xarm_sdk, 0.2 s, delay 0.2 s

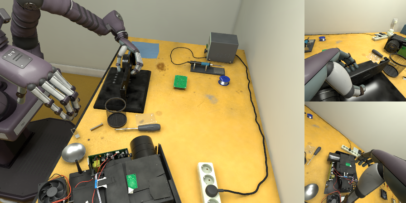R 533 -361 1129, 0 0 -100, 100 0 0, 114, tips 15 -24 137, 21 109 141, 4 109 141, -13 110 136, -28 111 118. L 573 139 881, -5 -65 -75, -100 8 0, 50, tips 16 -9 140, 21 -75 140, 4 -74 141, -12 -75 136, -28 -77 121. Camera 823 -684 1493, -11 72 -69, 98 17 3
right.set_servo_cartesian([533.2, -360.5, 1129.2, -179.9, -0.1, 90.0])
right.set_gripper_position(850)
right.move_thumb(15.0, -24.4, 137.4)
right.move_index(21.1, 109.2, 140.6)
right.move_middle(3.9, 109.5, 140.5)
right.move_ring(-12.6, 110.0, 135.9)
right.move_little(-28.1, 111.1, 118.2)
left.set_servo_cartesian([573.4, 139.2, 880.5, -179.8, -41.0, -94.6])
left.set_gripper_position(374)
left.move_thumb(15.5, -9.3, 139.7)
left.move_index(20.7, -74.9, 140.3)
left.move_middle(4.2, -74.2, 140.5)
left.move_ring(-12.3, -75.1, 136.1)
left.move_little(-27.7, -77.4, 121.1)

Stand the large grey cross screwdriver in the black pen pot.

right.set_servo_cartesian([533.1, -360.7, 1129.2, -179.9, 0.0, 90.0])
left.set_servo_cartesian([576.0, 149.5, 921.0, -179.8, -41.1, -94.6])
left.set_gripper_position(373)
left.move_thumb(15.5, -9.1, 139.7)
left.move_index(20.7, -74.8, 140.3)
left.move_middle(4.3, -74.1, 140.6)
left.move_ring(-12.3, -75.2, 136.1)
left.move_little(-27.6, -77.6, 121.1)
